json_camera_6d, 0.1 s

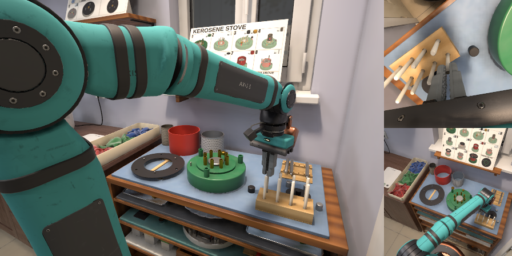R 230 129 653, 2 95 31, -67 -21 71, 7. Camera 449, -3 -95 -31
{"arm": {"position": [0.230, 0.129, 0.653], "rotation": [-0.742, 0.223, -0.632, -0.670, -0.215, 0.711], "gripper": 0.007}}

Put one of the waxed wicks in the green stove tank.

{"arm": {"position": [0.230, 0.123, 0.651], "rotation": [-0.742, 0.223, -0.632, -0.669, -0.215, 0.711], "gripper": 0.000}}
